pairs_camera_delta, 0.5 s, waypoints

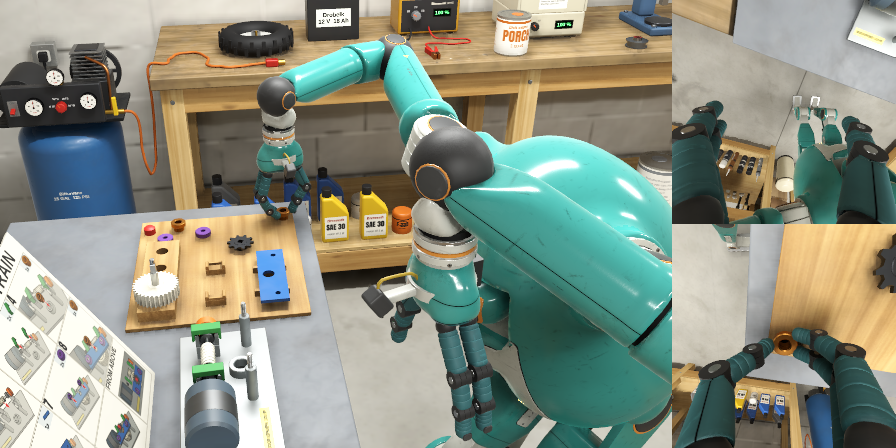R -106 -32 1446, 1 86 51, -93 20 -32, 19, tips 0 -19 145, 12 17 146, -12 17 146. L 101 153 748, 1 86 51, -41 -46 78, 126, tips 0 75 145, 12 -74 147, -12 -74 147. Base. Camera 742, -1 -86 -51

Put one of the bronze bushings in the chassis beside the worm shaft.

R: position x=-5 y=-10 z=-52 rotation rx=+0.0 ry=-4.9 rz=-2.9 grip=-15 thumb thumb_x=+0 thumb_y=+10 thumb_z=-3 index index_x=+0 index_y=-7 index_z=-2 middle middle_x=+0 middle_y=-7 middle_z=-2 | L: position x=+0 y=+0 z=+0
